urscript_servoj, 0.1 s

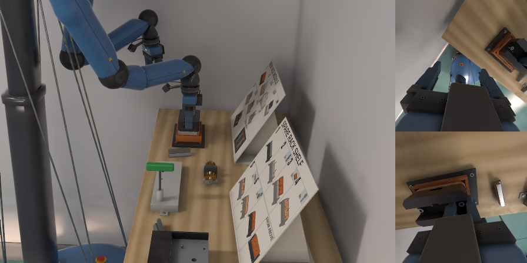R joints -42 22 70 0 -92 42, 443 112 935, 0 0 -100, 1 -100 0, 27. L joints 29 -19 137 0 -111 -1, 294 334 1051, 11 6 -99, 47 -88 0, 94. Torso joints 845. Base. Camera 499 -1695 1700, -1 92 -40, 100 3 4
servoj([-0.7343, 0.3831, 1.2168, -0.0020, -1.5983, 0.7269]) # right
rq_move(182) # right
servoj([0.5042, -0.3256, 2.3933, 0.0011, -1.9388, -0.0141]) # left
rq_move(0) # left
set_torso([0.845])
set_base([0.000, 0.000, 0.0000])

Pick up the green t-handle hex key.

servoj([-0.7341, 0.3820, 1.2191, -0.0020, -1.5991, 0.7268]) # right
servoj([0.5039, -0.3262, 2.3944, 0.0011, -1.9389, -0.0138]) # left
set_base([0.000, 0.000, -0.0003])
